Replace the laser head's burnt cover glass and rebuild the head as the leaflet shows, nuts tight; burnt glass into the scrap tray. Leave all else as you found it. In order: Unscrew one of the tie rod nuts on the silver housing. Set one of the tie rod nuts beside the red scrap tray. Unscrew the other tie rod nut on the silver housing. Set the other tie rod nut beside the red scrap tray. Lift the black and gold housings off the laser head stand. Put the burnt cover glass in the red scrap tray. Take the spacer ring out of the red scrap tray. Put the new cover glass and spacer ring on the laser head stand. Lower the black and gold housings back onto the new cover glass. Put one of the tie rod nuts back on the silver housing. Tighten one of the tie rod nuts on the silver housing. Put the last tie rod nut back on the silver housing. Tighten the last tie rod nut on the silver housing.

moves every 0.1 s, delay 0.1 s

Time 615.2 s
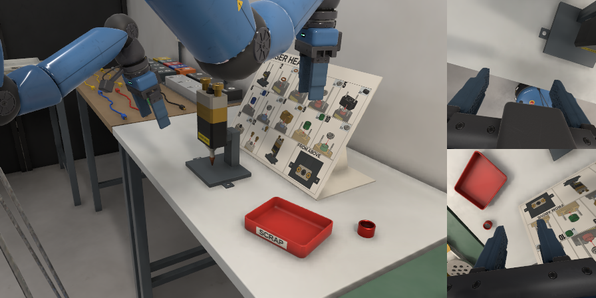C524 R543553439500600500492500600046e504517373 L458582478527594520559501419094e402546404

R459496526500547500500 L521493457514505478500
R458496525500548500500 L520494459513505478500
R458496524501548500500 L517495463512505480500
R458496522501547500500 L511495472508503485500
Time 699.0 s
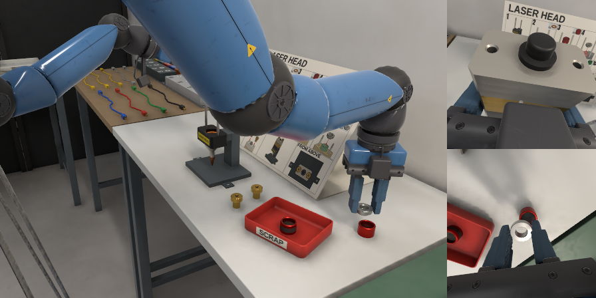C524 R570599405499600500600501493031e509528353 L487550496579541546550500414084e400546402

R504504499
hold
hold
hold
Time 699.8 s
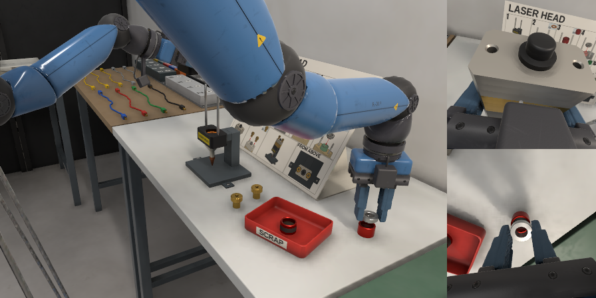C524 R571604404500600500600500492031e512525354 L487550496579541546550500414084e400546402

R499507500
R499505499500500500517
R499502499
hold
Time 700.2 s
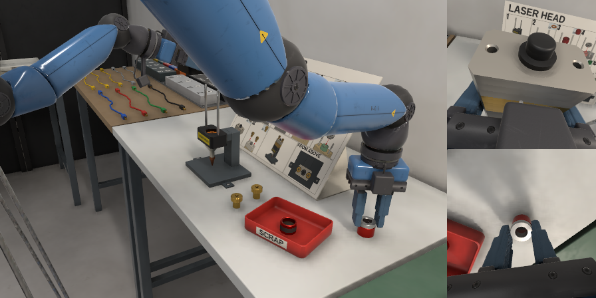C524 R571607405500600500600500492031e513524355 L486550496579541546550500414084e400546402

hold
hold
hold
R500499499501500500500
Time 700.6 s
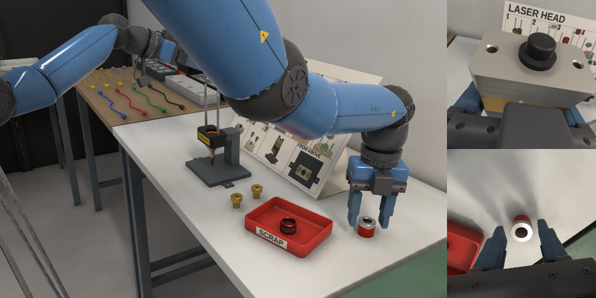C524 R571607405499600500600501492048e513524355 L487550496579541546550500414084e400546402

R500500500507501499500
R500501501514501499500
R499502501522500498500
R500501502528499497500
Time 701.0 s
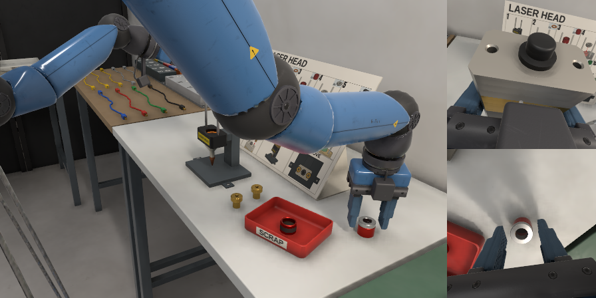C524 R571607406501599515600501491048e510528350 L487550496579541546550500414084e400546402

R499501502530500497500
R500499502531500497500
R499499501532500497500
R500498501531500497500
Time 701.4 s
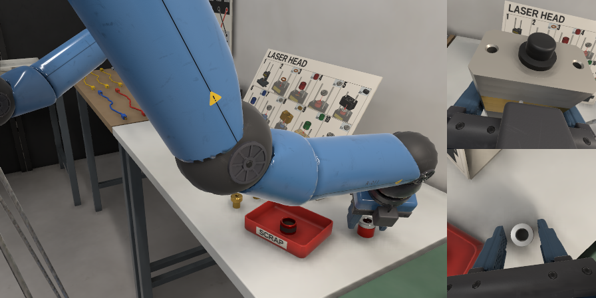C524 R571608407504582557600501492048e502537337 L486550496579541546550500414084e400546402

R500498500525500497500
R501498499518501498500
R500498499509501499500
R500499500503500500500
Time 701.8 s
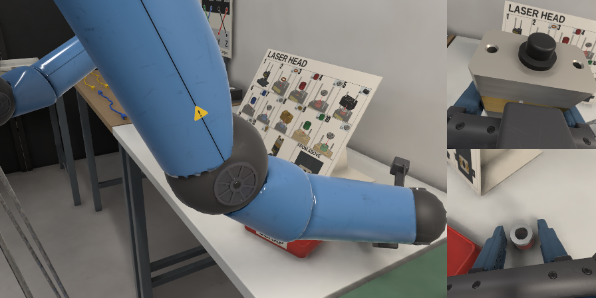C524 R571608407507558581600500491048e500539331 L487550496579541546550500414084e400546402

R499499500
L499498499
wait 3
R499499500500500500474
hold
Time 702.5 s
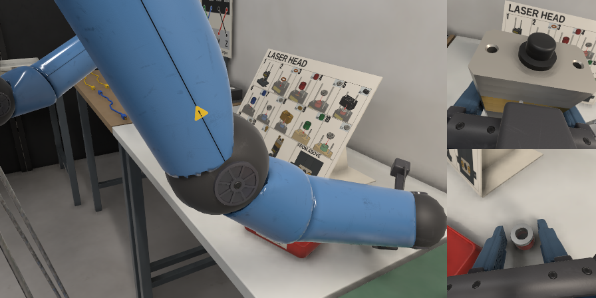C524 R571607407507558582600501492048e500539331 L487550496579541546550500414084e400546402

hold
hold
hold
hold
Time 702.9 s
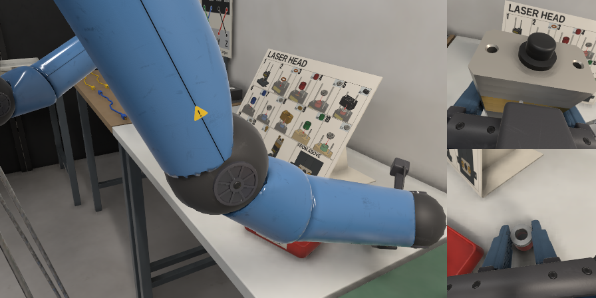C524 R571607407507558581600501492031e500539331 L487550496579541546550500414084e400546402

R500498499
R500491499
R499480500
R494467502500499500500
R488457506500497500500
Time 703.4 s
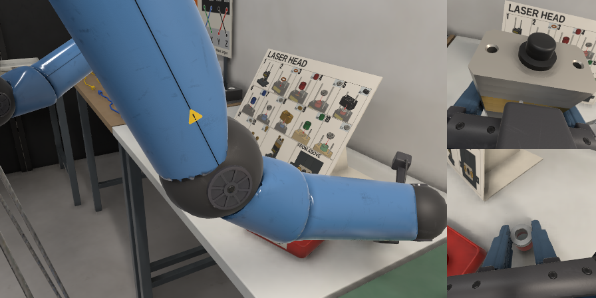C524 R571603407507558581600501491031e498540330 L487550496579541546550500414084e400546402

R477459515501494500500
R467466524501491500500
R462472527501490500500
R461474527500489500500
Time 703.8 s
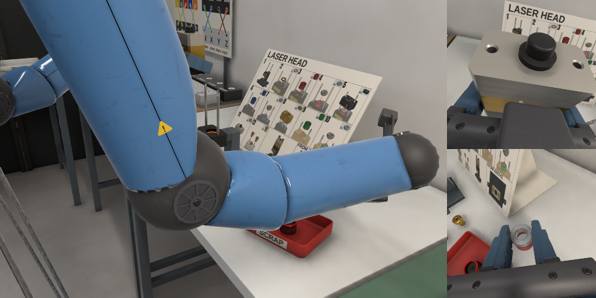C524 R561586413500558582600500500031e491542329 L486550496579541546550500414084e400546402

R461474526500489500500
R460474526501489500500
R460474525501489500500
R460473526501490501500
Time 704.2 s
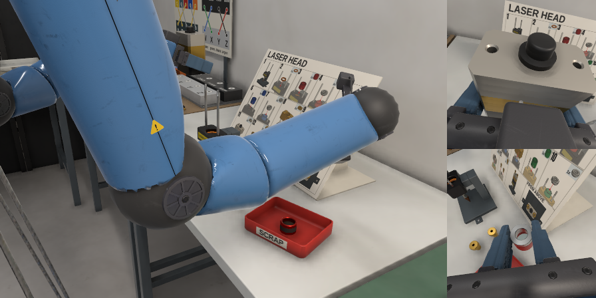C524 R544575426487558581599500516031e487543331 L487550496579541546550500414084e400546402

R460473526501490501500
R460473526500489500500
R461473526500489500500
R461473527500490500500
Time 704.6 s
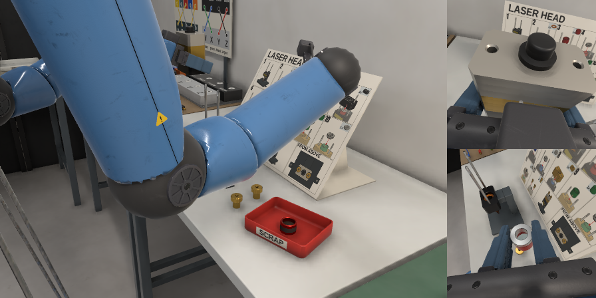C524 R526563437475558577595500531031e486542335 L487550496579541546550500414084e400546402

R460474526500490500500
R461474526501490500500
R463479530501492501500
R466486535500494501500
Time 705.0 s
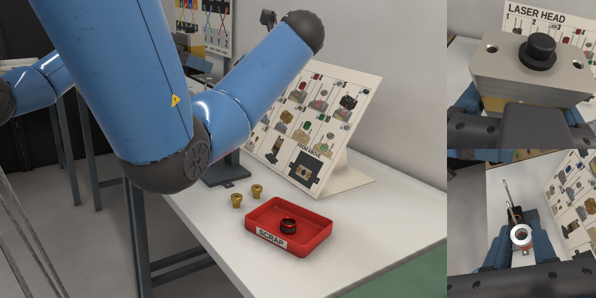C524 R508552449463558573589500545031e486540343 L487550496579541546550500414084e400546402

R471492539
R476498539
R484508527
R492518513
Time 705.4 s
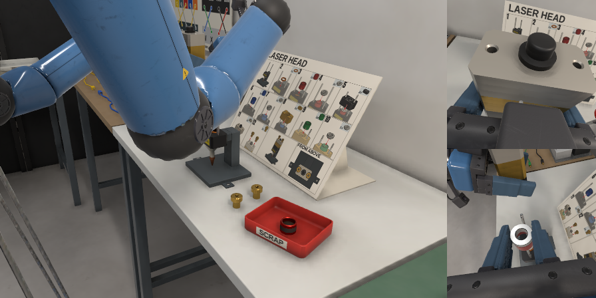C524 R495548466458558570586501550031e486535355 L487550496579541546550500414084e400546402

R497529504501500500500
R499538499
R500542498
R501541498
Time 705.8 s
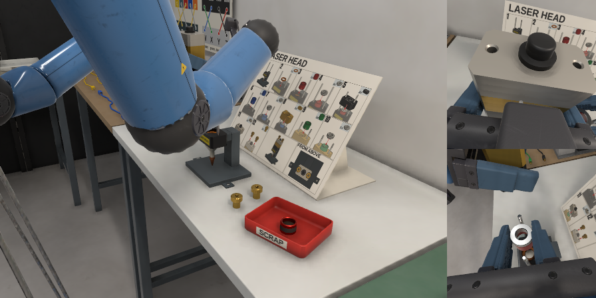C524 R492561470458557570586501551031e485535356 L486550496579541546550500414084e400546402

R500533499
R500523499
R500511499
hold
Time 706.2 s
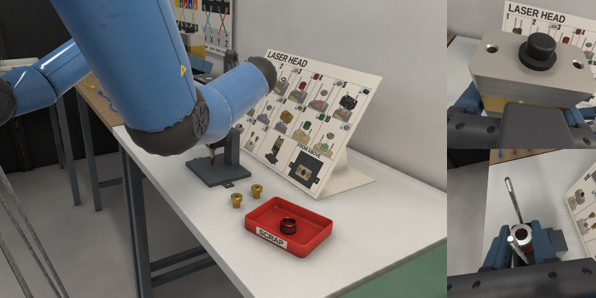C524 R493576470458557570586501551031e485535356 L487550496579541546550500414084e400546402

hold
hold
hold
R499502499
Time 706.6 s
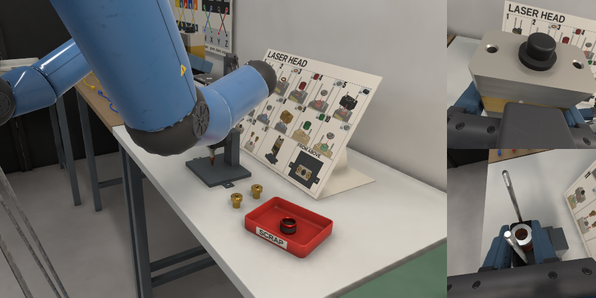C524 R493577470458557571586500550031e485535356 L487550496579541546550500414084e400546402

R499505499
R499506499
R499506499
R500506499
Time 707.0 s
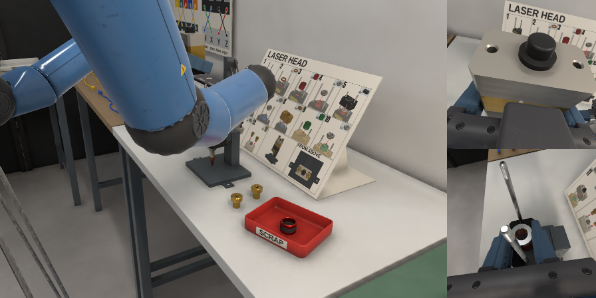C524 R492579470458557571586501550031e485535356 L487550496579541546550500414084e400546402

R500504499
hold
R499501499
hold
hold
R500499499
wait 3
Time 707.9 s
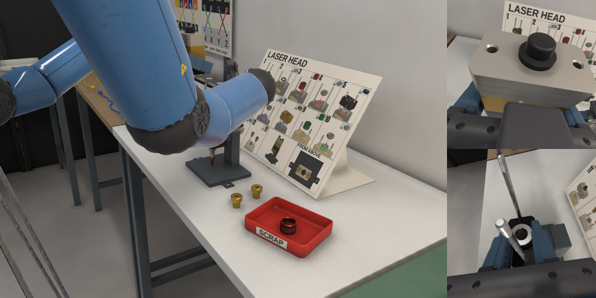C524 R493581470458557570586501550031e485535356 L486550496579541546550500414084e400546402

R500499500500500500517
hold
R499499499
hold
hold
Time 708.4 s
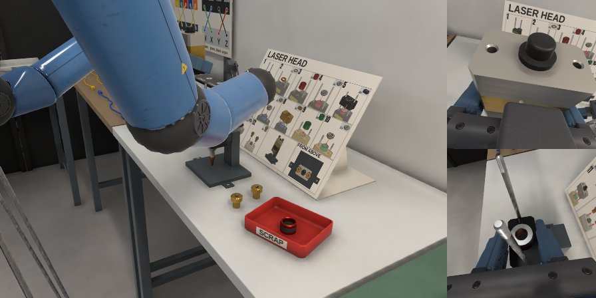C524 R493581470458558570586501550048e485535356 L487550496579541546550500414084e400546402

hold
R501499497
R504497491
R508494482
R515493470
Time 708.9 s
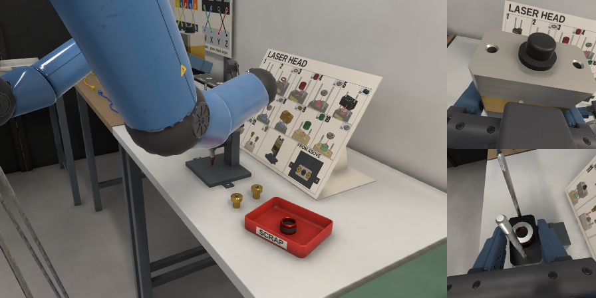C524 R493580469458558570586501550048e485536355 L486550496579541546550500414084e400546402

R520495462499496498497
R520500461496486496500
R516505467492475493507
R511510477489465489500
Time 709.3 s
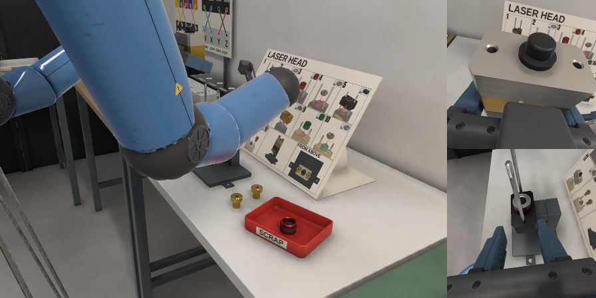C524 R501579454454561565581499558045e486539347 L486550496579541546550500414084e400546402

R508512484488458486500
R509512487489456484500
R510511487492456482500 L500498498
R511510486496456481500 L503497491
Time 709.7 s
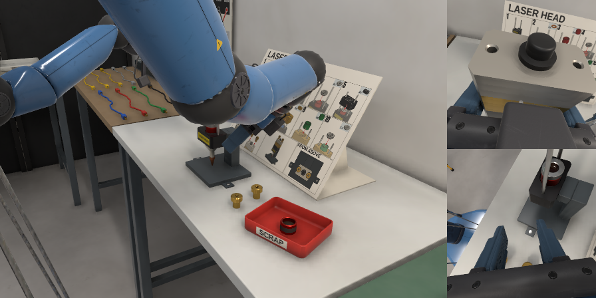C524 R506584446443579522535499594045e498526365 L487550496579541546550500414084e400546402

R512510486500456480500 L507497483
R514510488503456480500 L512496474
R514510491506457481500 L515496469500501500500
R514510493509457483500 L516498468
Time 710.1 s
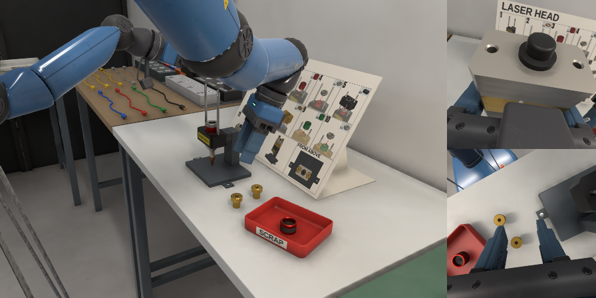C524 R512590441466593489468499595045e497517376 L490550490579541546551500414084e399546400

R513512494511457485500 L516498469
R512513496513459487500 L515498471500500500500
R509515497512466491500 L513499476
R505517498507480495500 L507504484
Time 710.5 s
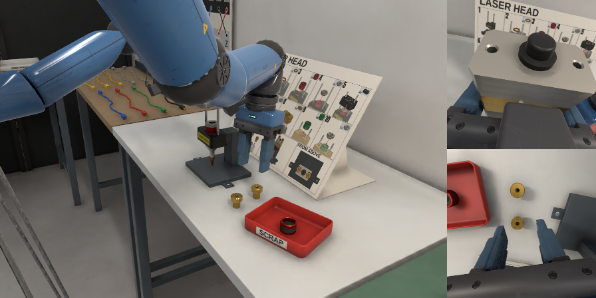C524 R518595439495600493417500556045e490526369 L498550477579541546550500413084e395546396

R502516500503492498500 L502505493
R500509501 L500502499
hold
hold
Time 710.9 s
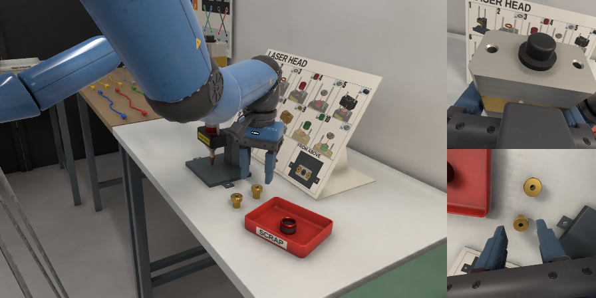C524 R520601438500600500408500539045e489529366 L500552473579541546550500413084e394546395

hold
L499497498
hold
R500499498 L500497497
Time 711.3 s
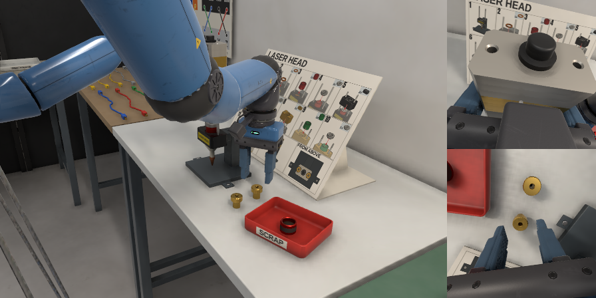C524 R520601438500600500408500539045e489529366 L500552473579541546550500413084e394546395

hold
hold
R500500499 L500498499
R500503499 L500500499
